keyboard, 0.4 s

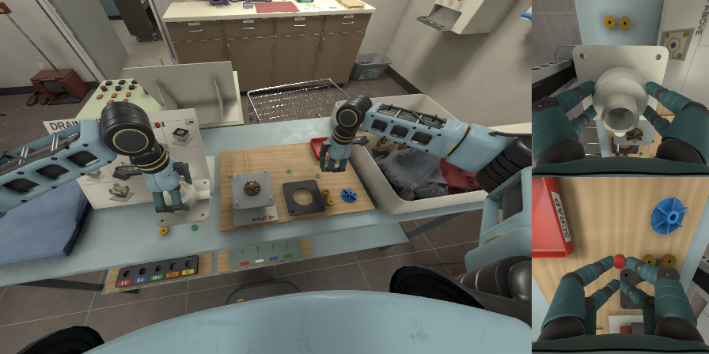R 221 491 392, -1 100 -1, 15 -1 -99, 13, tips 18 -15 131, 19 13 131, -19 5 131, -19 -7 131. L -226 413 233, 0 100 0, -15 0 99, 60, tips 19 38 125, 19 -38 126, -19 -38 124, -19 38 124. Base. Head -9 54. Camera 584, 0 82 58, 100 0 0

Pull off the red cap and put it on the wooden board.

R> d33 f43 w9 x13 L> x15
